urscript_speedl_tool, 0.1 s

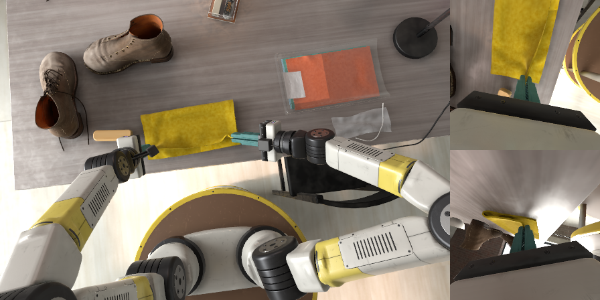R 34 909 145, -81 55 18, 11 44 -89, 3. L -245 905 108, 6 95 29, 11 28 -95, 3. Camera 942, 0 99 11, 100 0 0

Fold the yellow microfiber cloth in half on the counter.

speedl(in_tool([0.011, 0.028, 0.004, 0.00, 0.00, 0.00]), a=5) # right
rq_move(243) # right
speedl(in_tool([-0.001, 0.021, 0.018, -0.14, -0.02, 0.00]), a=5) # left
rq_move(255) # left
